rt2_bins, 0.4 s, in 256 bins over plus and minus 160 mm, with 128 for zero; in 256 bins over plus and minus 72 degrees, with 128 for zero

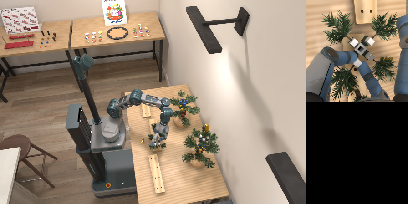R 446 -112 137, -23 -22 -95, -70 72 0, 8, tips 0 -13 157, 97 0 156, 0 14 157, -98 0 155. Base. Camera 303 -984 1665, 7 63 -77, 99 -12 -1

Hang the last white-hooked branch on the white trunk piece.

0 128 127 123 128 128 128 255 128 128 128 128 128 128 128 128 128 128 128 128 128 128 128
